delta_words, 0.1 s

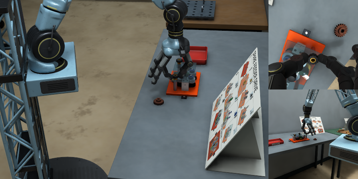R 136 857 1593, 0 100 -1, -99 0 -17, 19, tips 0 -23 175, 30 99 175, 0 20 177, -30 101 174. Camera 949, -2 50 86, 100 5 0

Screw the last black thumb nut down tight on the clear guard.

R left 1 up 1 away 3 tipaway 0 close 14t500510497i500502499m500483494r500501499
